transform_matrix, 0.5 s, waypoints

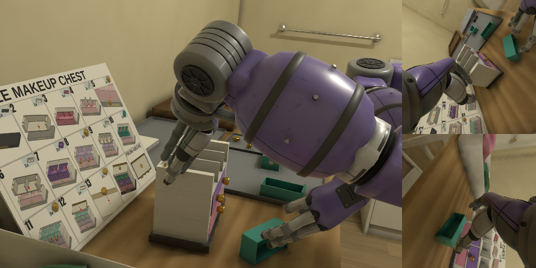R 496 192 79, 69 -33 -64, 39 92 -4, 96, tips 15 -12 123, 23 106 124, 6 106 125, -10 41 66. L 674 284 179, 40 2 -91, -3 100 0, 30, tips 15 -24 125, 21 -69 125, 4 -69 125, -13 -70 122. Base. Camera 499 814 426, 24 -92 -32, -95 -28 9
right matrix: -0.602 0.395 0.695 0.496 0.222 0.918 -0.329 0.192 -0.767 -0.044 -0.640 0.079; gripper: 0.096; thumb: 0.015 -0.012 0.123; index: 0.023 0.106 0.124; middle: 0.006 0.106 0.125; ring: -0.010 0.041 0.066
left matrix: -0.914 -0.032 0.403 0.674 -0.029 0.999 0.016 0.284 -0.404 0.003 -0.915 0.179; gripper: 0.030; thumb: 0.015 -0.024 0.125; index: 0.021 -0.069 0.125; middle: 0.004 -0.069 0.125; ring: -0.013 -0.070 0.122
base: 0.000 0.000 0.000

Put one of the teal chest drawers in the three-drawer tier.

right matrix: -0.478 0.503 0.720 0.497 0.260 0.864 -0.431 0.191 -0.839 -0.019 -0.544 0.054; thumb: 0.015 -0.011 0.123; middle: 0.006 0.106 0.126; ring: -0.010 0.041 0.065
left matrix: -0.915 -0.032 0.403 0.674 -0.029 0.999 0.016 0.284 -0.403 0.003 -0.915 0.178
